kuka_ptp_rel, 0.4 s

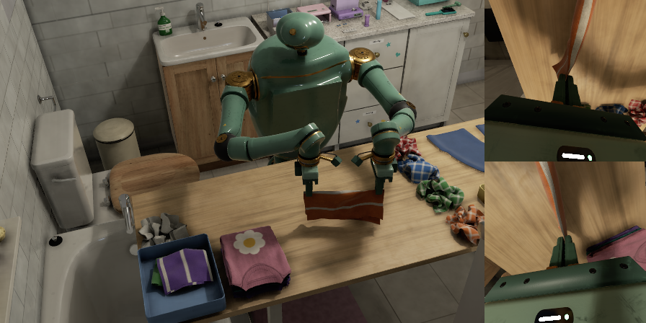R joints 91 27 -65 91 131 -140 40, 553 -140 154, 3 -1 -100, 96 -28 4, 3. L joints 90 8 -57 63 118 -142 -4, 617 73 153, 3 -1 -100, -96 28 -3, 3. Torso joints 239. Base. Camera 1690 -587 1243, -77 16 -62, 26 96 -7

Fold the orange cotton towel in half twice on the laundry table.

R: PTP_REL {A1 0.12, A2 -1.52, A3 1.13, A4 -4.06, A5 -2.85, A6 -0.14, A7 -2.80}
R: GRIP(4.7)
L: PTP_REL {A1 0.95, A2 -4.02, A3 3.05, A4 -8.32, A5 -7.62, A6 3.49, A7 -8.31}
L: GRIP(4.7)
